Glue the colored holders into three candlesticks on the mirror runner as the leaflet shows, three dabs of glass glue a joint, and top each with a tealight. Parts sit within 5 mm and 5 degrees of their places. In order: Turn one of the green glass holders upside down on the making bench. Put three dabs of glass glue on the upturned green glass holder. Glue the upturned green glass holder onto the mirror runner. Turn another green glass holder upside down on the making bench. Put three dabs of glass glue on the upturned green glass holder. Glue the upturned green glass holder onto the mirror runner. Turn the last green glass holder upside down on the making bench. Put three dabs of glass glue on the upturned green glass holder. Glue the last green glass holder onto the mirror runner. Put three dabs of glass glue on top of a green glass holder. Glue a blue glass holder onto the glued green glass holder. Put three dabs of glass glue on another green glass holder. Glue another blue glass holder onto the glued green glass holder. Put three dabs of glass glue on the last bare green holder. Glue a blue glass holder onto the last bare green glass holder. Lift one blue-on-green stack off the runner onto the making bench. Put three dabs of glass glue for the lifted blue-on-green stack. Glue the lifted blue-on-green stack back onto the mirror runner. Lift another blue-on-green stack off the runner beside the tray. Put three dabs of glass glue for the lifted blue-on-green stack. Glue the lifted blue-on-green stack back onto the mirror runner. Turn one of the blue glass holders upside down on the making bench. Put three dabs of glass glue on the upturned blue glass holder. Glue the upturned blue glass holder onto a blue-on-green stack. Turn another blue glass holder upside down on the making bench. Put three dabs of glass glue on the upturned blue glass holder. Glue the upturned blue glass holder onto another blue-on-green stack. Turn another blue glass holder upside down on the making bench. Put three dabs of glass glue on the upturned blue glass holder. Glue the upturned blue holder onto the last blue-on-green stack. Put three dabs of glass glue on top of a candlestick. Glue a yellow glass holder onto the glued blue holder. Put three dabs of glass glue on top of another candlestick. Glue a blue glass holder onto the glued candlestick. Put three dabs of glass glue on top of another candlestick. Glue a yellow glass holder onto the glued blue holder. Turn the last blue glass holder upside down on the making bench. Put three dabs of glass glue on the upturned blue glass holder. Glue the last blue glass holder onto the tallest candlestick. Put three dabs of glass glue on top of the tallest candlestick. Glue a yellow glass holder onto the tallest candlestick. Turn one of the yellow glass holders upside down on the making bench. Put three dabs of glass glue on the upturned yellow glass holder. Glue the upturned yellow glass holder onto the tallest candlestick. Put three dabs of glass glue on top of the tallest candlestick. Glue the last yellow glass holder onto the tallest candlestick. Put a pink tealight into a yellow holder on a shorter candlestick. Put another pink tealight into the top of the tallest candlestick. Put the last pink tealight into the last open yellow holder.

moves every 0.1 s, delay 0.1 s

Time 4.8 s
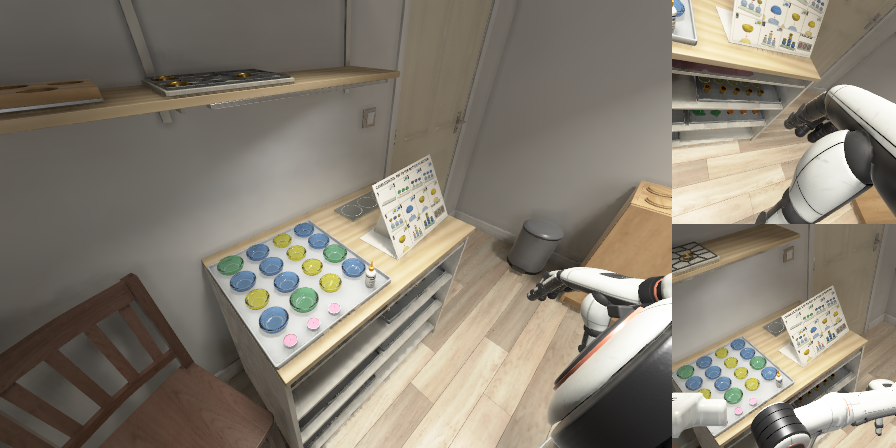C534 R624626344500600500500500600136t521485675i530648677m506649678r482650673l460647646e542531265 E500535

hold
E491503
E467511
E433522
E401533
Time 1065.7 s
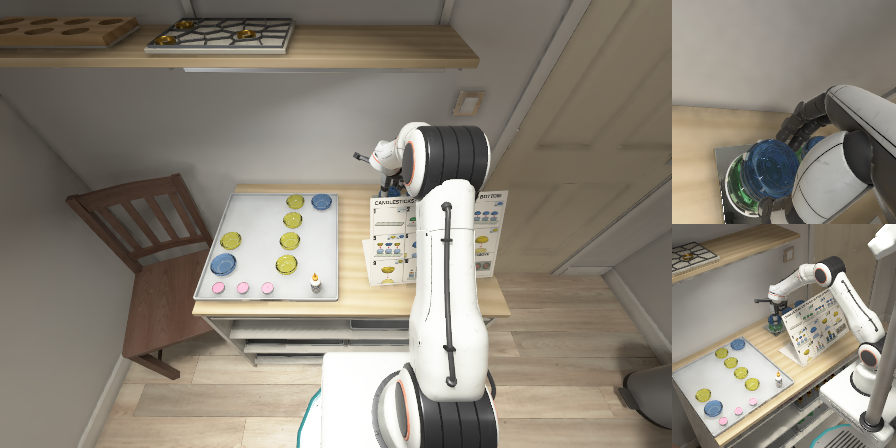C549 R555682449501600501561498579076t520518676i534617678m509615678r486560582l469559574e539558335 E500550

Rr500500501
Rt501504500i500498500m500498500
Rt500501500i500499500m500499500
R501500497t500499500i500501500m500501500r500500499
Rt500498500i500501500m500501500
R501499498t500497500i500502500m500502500
R500498499t500497500i500502500m500502500
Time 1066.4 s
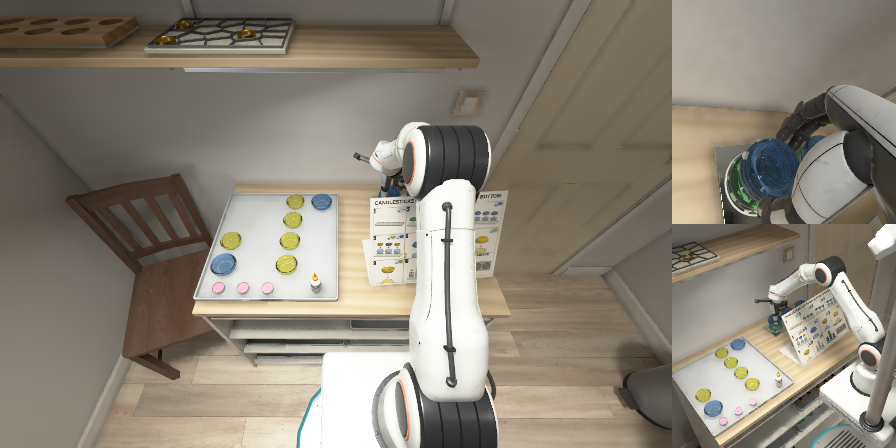C549 R555682448501600501561498579078t520517677i534618678m509616678r486560582l470558575e539558334 E500550

Rt500494500i499505500m500506500r500499502l500500501
Rt501492500i499508500m500509500r500498506l500500504
Ri500505500m500507500r500498506l500499505
Rr500499506l500499505
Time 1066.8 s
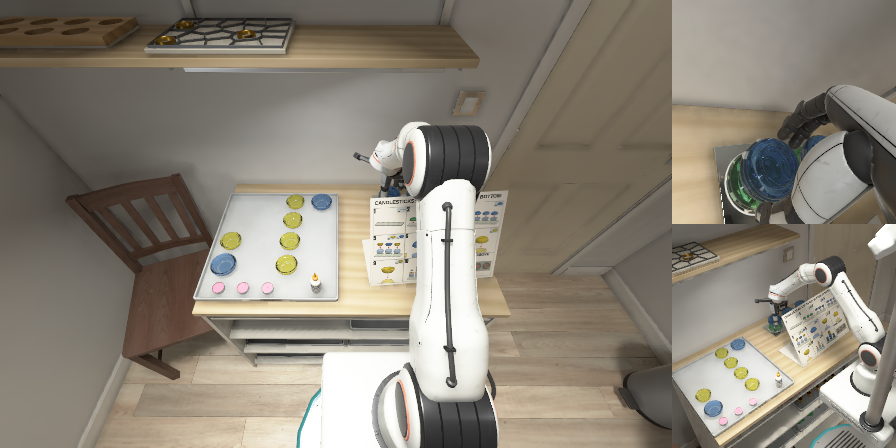C549 R555681448501600501561499579091t520511677i534624678m510622678r486558585l469557576e539558334 E500550

Ri500499500r500500506
Rr500500503l500500502
Rr500500503l500500502
Rl501500502
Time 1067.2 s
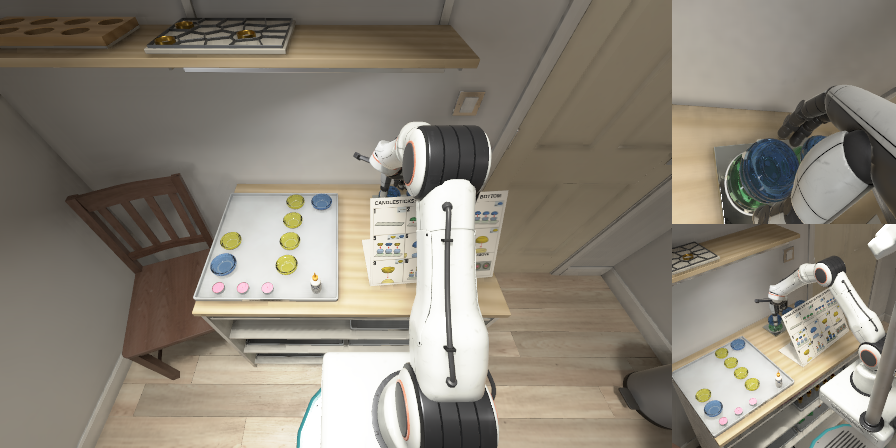C549 R555681448501600501561499579096t521508677i534625678m510626678r486557593l469557582e539558334 E500550

R500497499l501500502
R500494499l501499502
R500489499
R501484500
R501481500
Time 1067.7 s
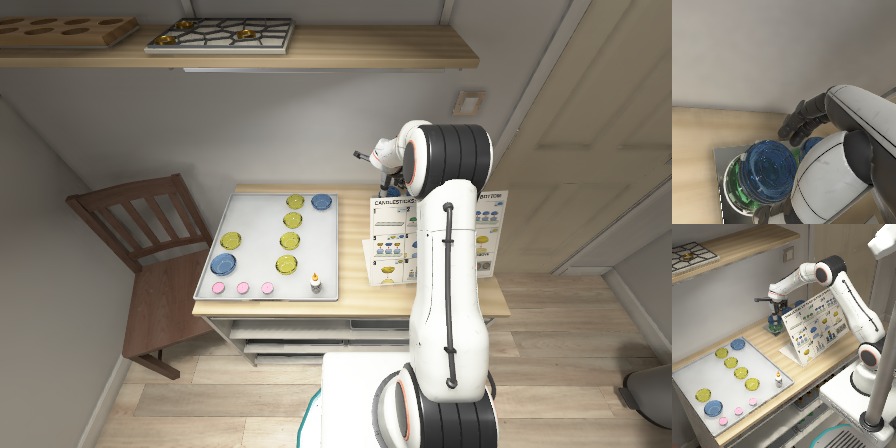C549 R555679448501600501561499579096t521508677i534625678m510626678r486557594l470556584e539556333 E500550

R500480500
R500482500
R499484500
R500488500
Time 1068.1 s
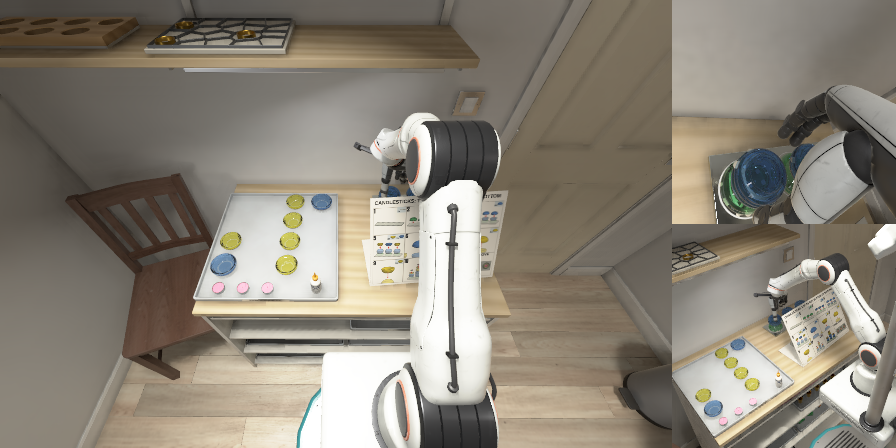C549 R555671449501600501561498579097t521508677i534625678m510626678r486557594l470555585e539554331 E500550

R500493499
hold
R500498499
hold
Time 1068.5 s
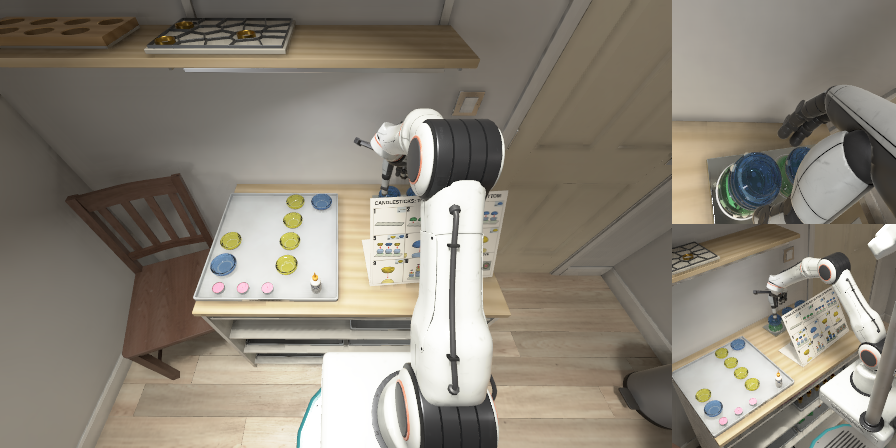C549 R555668449501600501561499579097t521508677i534625678m510626678r486557594l470555585e539552330 E500550

hold
R499497498
R496495495500500501500
R490492490498499503500
R485490485497497506500
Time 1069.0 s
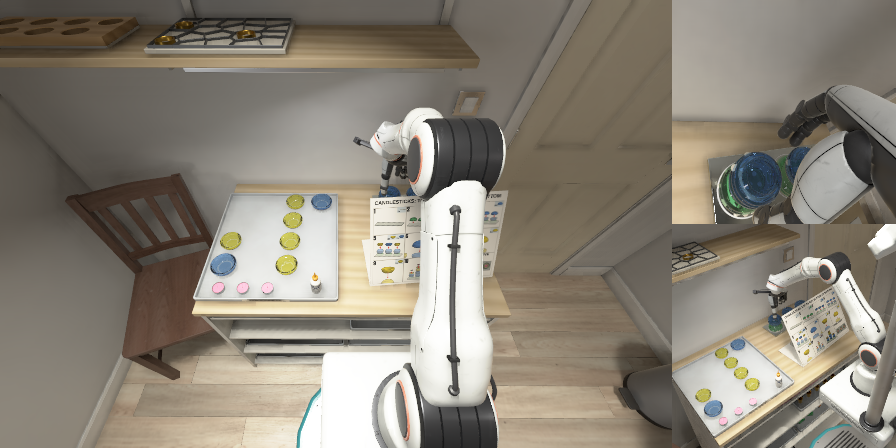C549 R554667448500600501561499579097t521508677i534625678m510626678r486557594l470555585e539552329 E500550

R481487479495496509500
R479484474494495512500
R475483472493493514500
R471483472494492515500
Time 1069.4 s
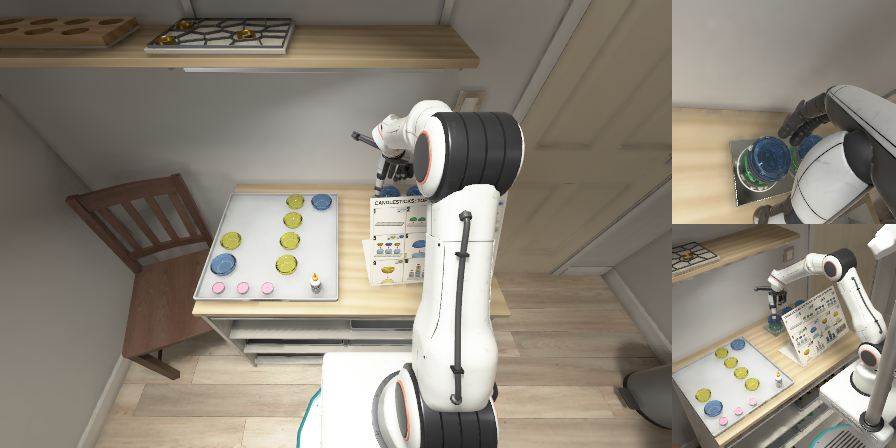C549 R545662440489599494556511582097t521508677i534625678m510626678r486557594l470555585e539546322 E500550

R467481473495491516500
R464481474496491516500
R462482476496490515500
R458484476495490514500
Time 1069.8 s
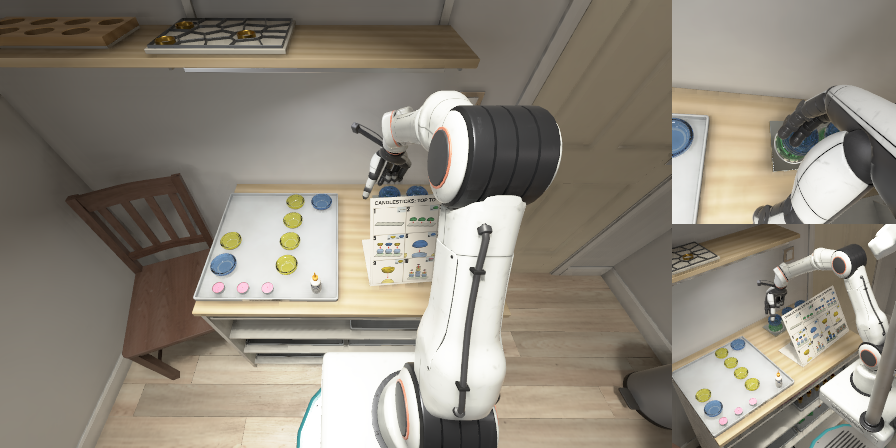C549 R531655428470594486542527587097t521508677i534625678m510626678r486557594l470555585e540540314 E500550

R457485476495490513500
R457487475495490512500
R458490473494490511500
R457492471493489510500
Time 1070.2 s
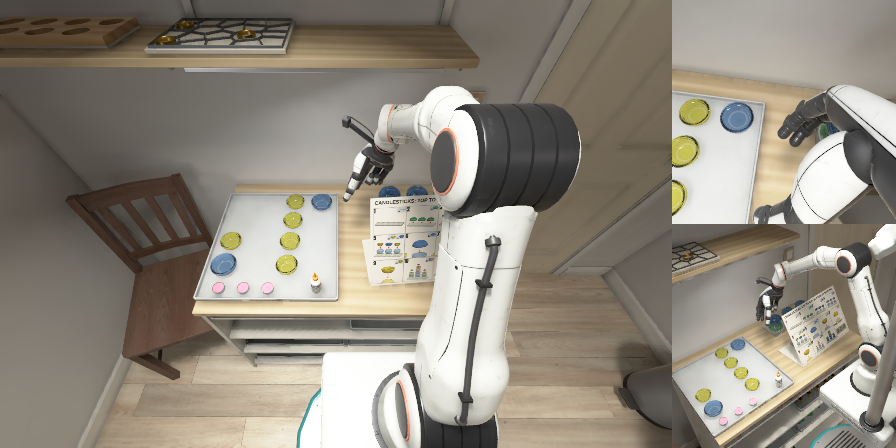C549 R511648417457587474523538590097t521508677i534625678m510626678r486557594l470555585e539537309 E500550

R458495470492490508500
R459498469491490507500
R462501466490489505500
R464502464488489504500
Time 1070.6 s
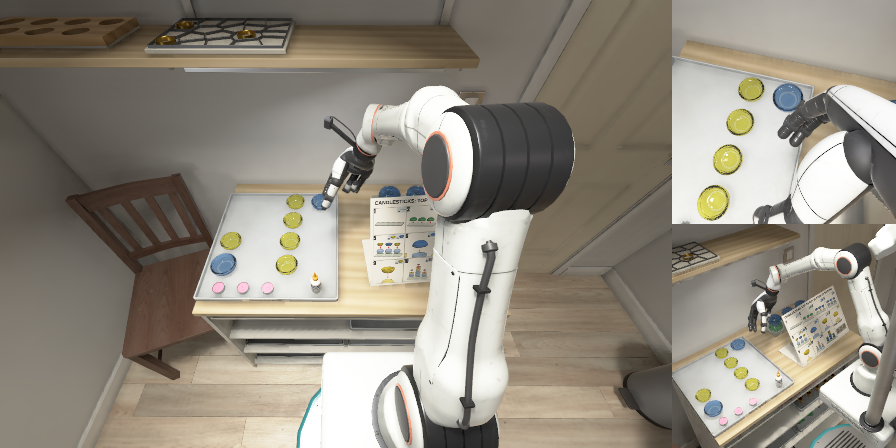C549 R493646404453578458504549587097t521508677i534625678m510626678r486557594l470555585e536537308 E500550

R466504462487490502500
R467506461487490501500
R468508460487490499500
R472508461487490498500
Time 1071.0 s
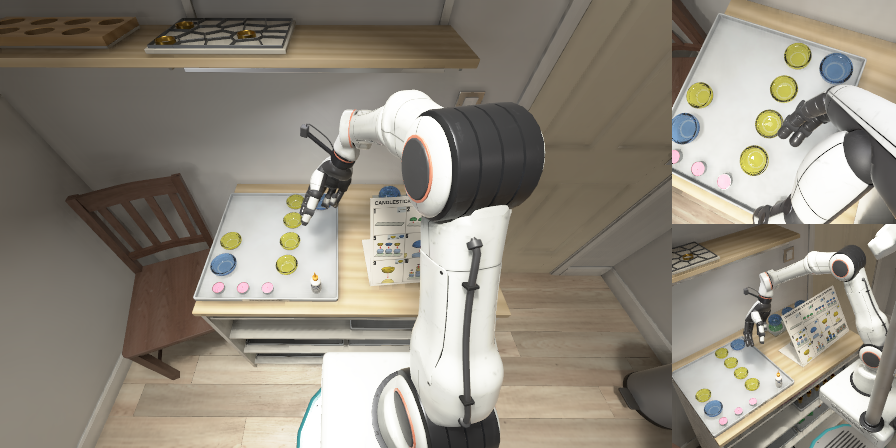C549 R478647387459567439490564577097t521508677i534625678m510626678r486557594l470555585e531538309 E500550

R477508459487490496500
R483508459487491494500
R486508459487491492500
R488508461488491491500
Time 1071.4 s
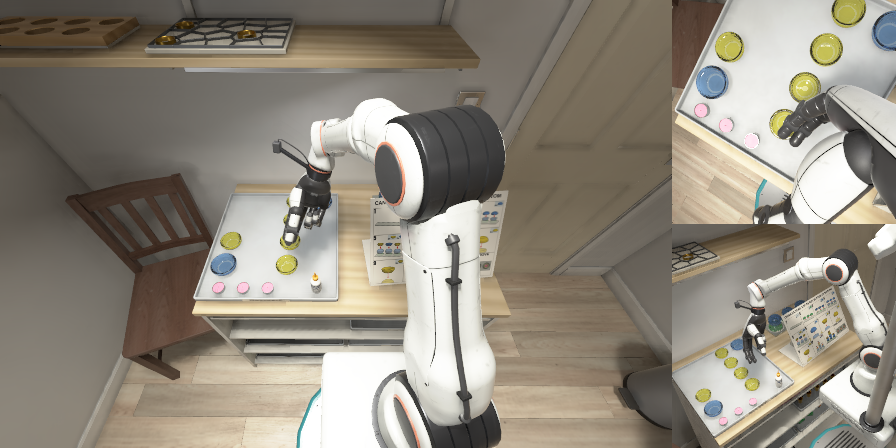C549 R468650369473557422485578561097t521508677i534625678m510626678r486557594l470555585e525540312 E500550

R489509463488491490500
R491509464488491489500
R494508466490492488500
R498507468492492487500
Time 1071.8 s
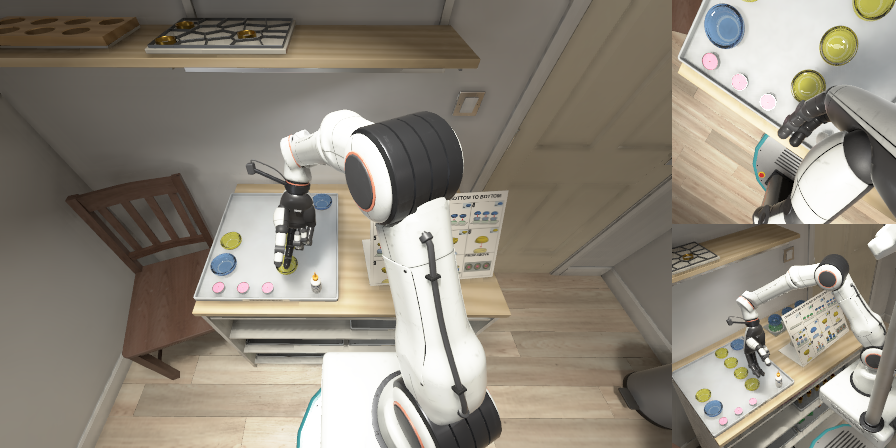C549 R464654352491544411491589545097t521508677i534625678m510626678r486557594l470555585e517544314 E500550

R501507469493492486500
R503507472494492486500
R503507472494492485500
R502507472495492485500
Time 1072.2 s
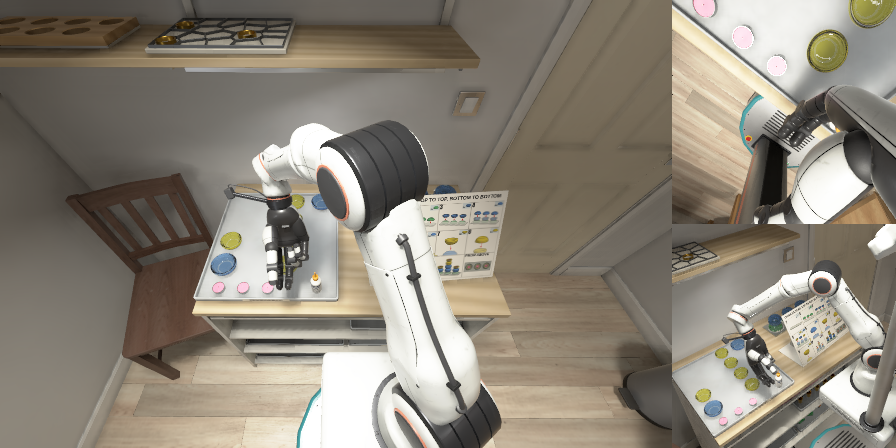C549 R464656339509535407506593536097t521508677i534625678m510626678r486557594l470555585e510547314 E500550

R502507475496492485500
R503507477497492485500
R504506480498492485500
R505505483500491485500
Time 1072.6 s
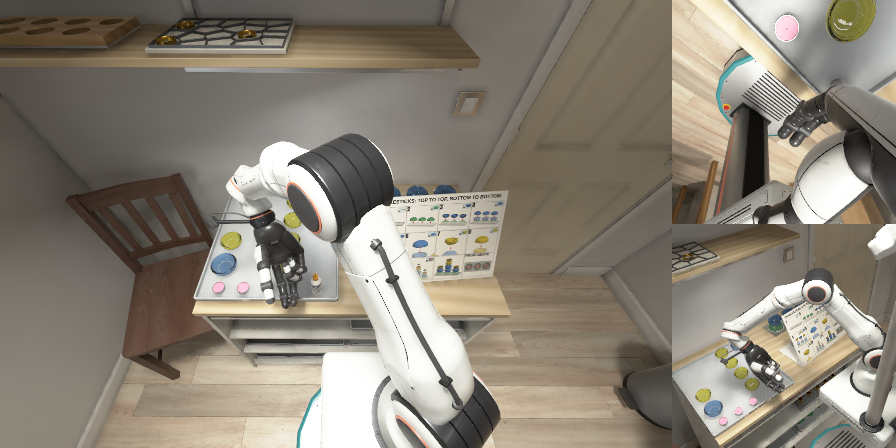C549 R466659328526526407523592532097t521508677i534625678m510626678r486557594l470555585e501551314 E500550

R505505485501491485500
R505505485501491484500
R506505485502491485500
R506506484502491485500
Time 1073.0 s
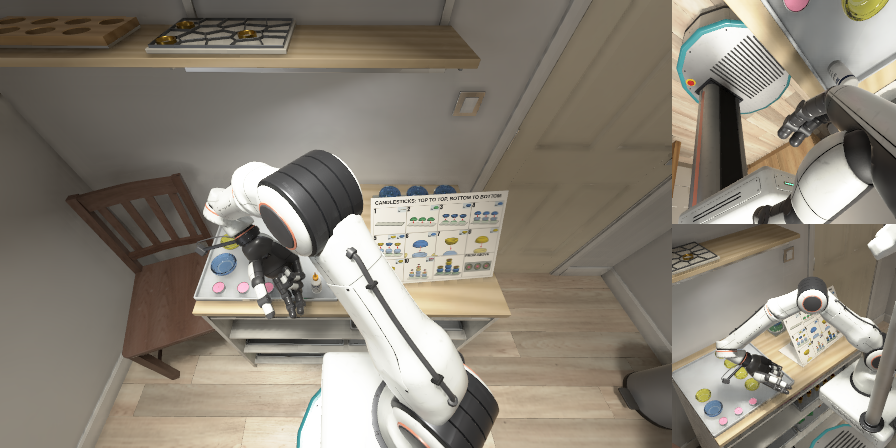C549 R469661322543519411540584537097t521508677i534625678m510626678r486557594l470555585e493555312 E500550

R505505486502491486500
R504505488503490486500
R504504490503489487500
R504503491504488488500
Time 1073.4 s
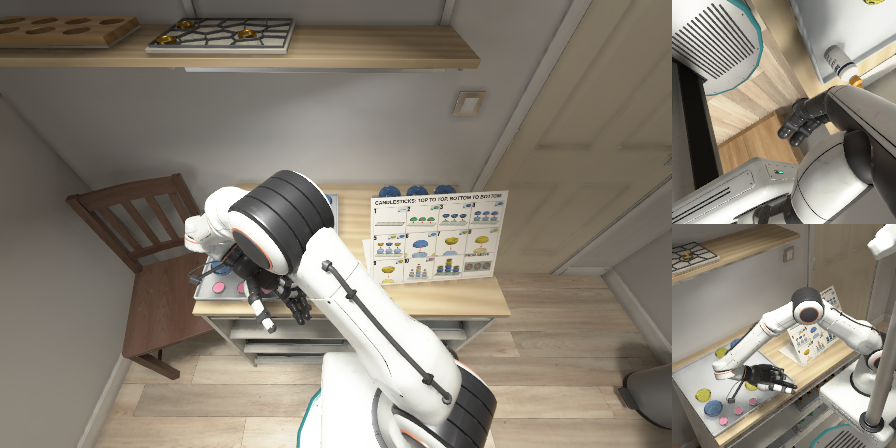C549 R471663317557512419551572547097t521508677i534625678m510626678r486557594l470555585e484560308 E500550

R504503492504488489500
R504503491504488489500
R504504492504489490500
R504503494503491491500
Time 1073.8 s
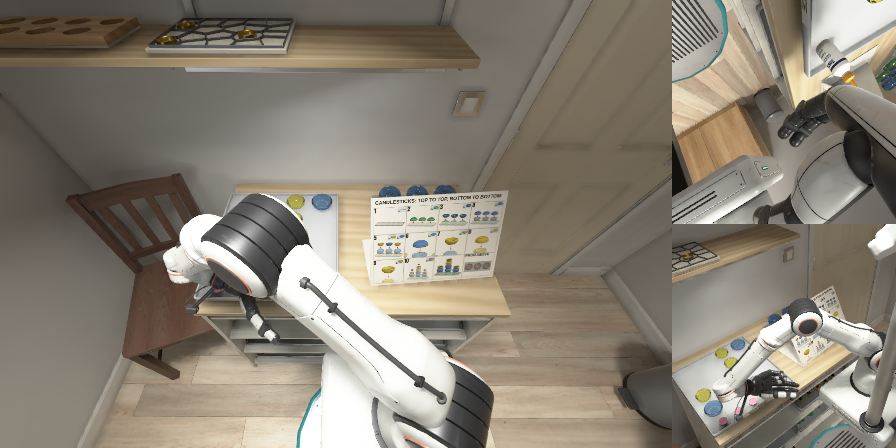C549 R474664314572506431553559561097t521508677i534625678m510626678r486557594l470555585e477565303 E500550

R503502496502494494500
R501501498501496497500
hold
hold
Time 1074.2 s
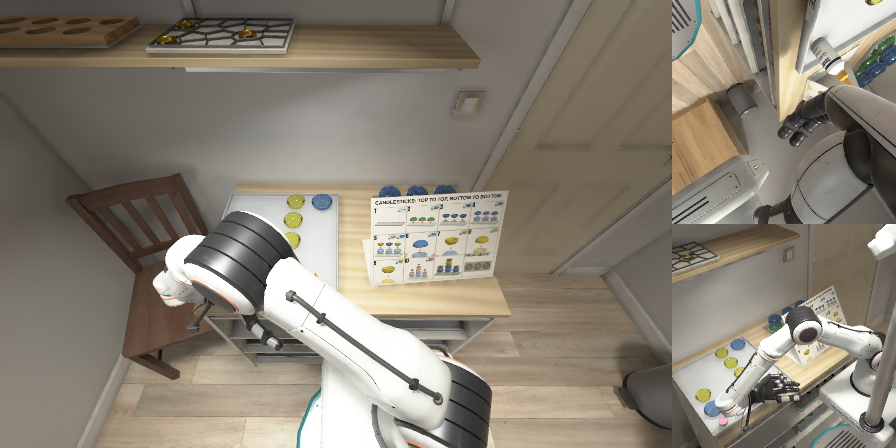C549 R475665313579501439552551568097t521508677i534625678m510626678r486557594l470555585e473568300 E500550

R502499499
hold
R501499499500499499500t500506500i500494500m499494499
R500500500499497498500t500511500i500489500m499489499
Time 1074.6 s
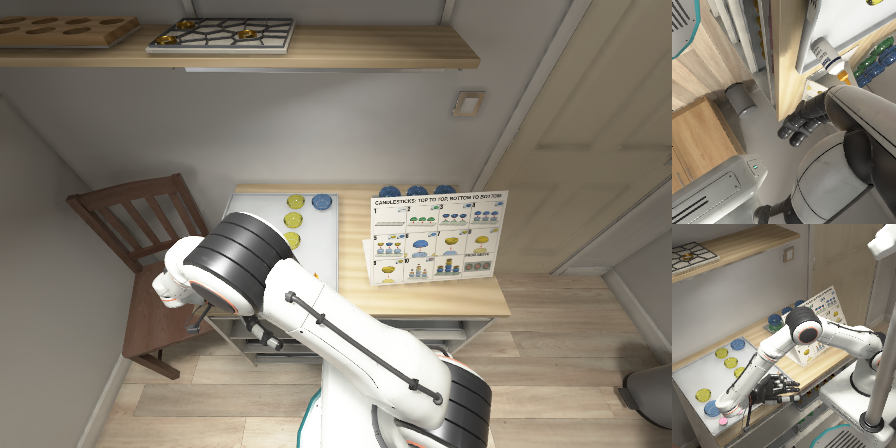C549 R475665313579501439552551569097t521508677i534625678m510626678r486557594l470555585e473568300 E500550

R500500499499494497500t500512500i500488500m500488500
R501500499499491495500t500503500i500496500m500495500
R501500498499488493500t500503500i500498500m500499500r500500498l500500499
R501501498498486492500t500499500i500498500m500498500r499500500l500500501
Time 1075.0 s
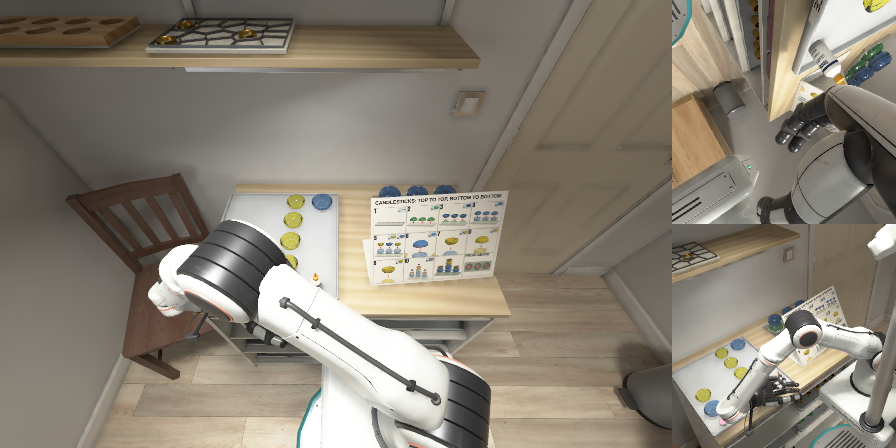C549 R475664313584496446548549572074t521519677i534613678m509614678r486557594l470555585e470570298 E500550

R501501498497485491500t500504500i500496500m500495500l500500501
R502500499495486491500t500504500r500500501
R502499499493487491500t500503500i500499500m500499500l500500499
R502497501491488491500t500505500i500497500m500499500r500500496l501500496
